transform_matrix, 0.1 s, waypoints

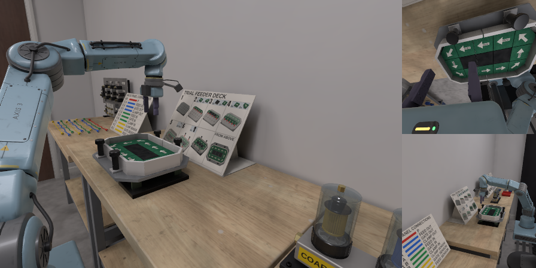R 491 291 199, 0 0 -100, -1 -100 0, 65. Base. Camera 124 -380 315, 64 73 -26, 75 -66 2
matrix: 1.000 -0.013 -0.004 0.491 -0.013 -1.000 0.005 0.291 -0.004 -0.005 -1.000 0.199; gripper: 0.065
base: 0.000 0.000 0.000

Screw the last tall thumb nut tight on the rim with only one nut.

matrix: 1.000 -0.012 -0.007 0.459 -0.012 -1.000 0.005 0.269 -0.007 -0.005 -1.000 0.251; gripper: 0.072
base: 0.000 -0.001 0.000
